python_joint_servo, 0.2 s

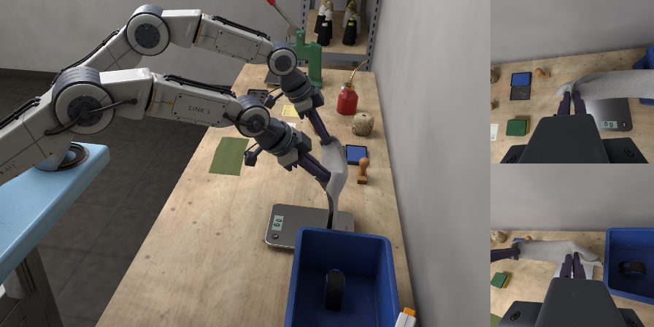R joints -30 52 59 0 23 29, 924 179 1122, 63 35 -69, 14 -93 -34, 3. L joints 14 44 66 0 39 -13, 924 346 1124, 50 12 -86, 5 -99 -11, 7. Torso joints 787. Camera 903 -640 1651, -16 83 -53, 98 19 0
right.servo_j([-0.515, 0.903, 1.033, -0.005, 0.402, 0.505])
right.gripper.move(0.003)
left.servo_j([0.245, 0.766, 1.152, 0.001, 0.687, -0.228])
left.gripper.move(0.007)
torso.move(0.787)

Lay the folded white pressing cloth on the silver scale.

right.servo_j([-0.469, 1.123, 0.749, -0.003, 0.303, 0.459])
right.gripper.move(0.001)
left.servo_j([0.220, 0.978, 0.851, -0.003, 0.659, -0.196])
left.gripper.move(0.005)
